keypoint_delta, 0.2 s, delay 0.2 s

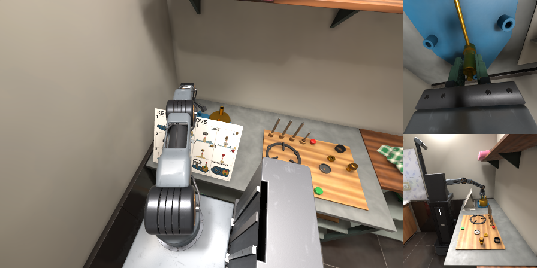R -72 756 742, 0 100 0, -34 0 -94, 24. Base. Head -75 52. Camera 835, 0 79 61, 100 0 0

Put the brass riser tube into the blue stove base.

R501501500519500479481500522 B500500500 E500500
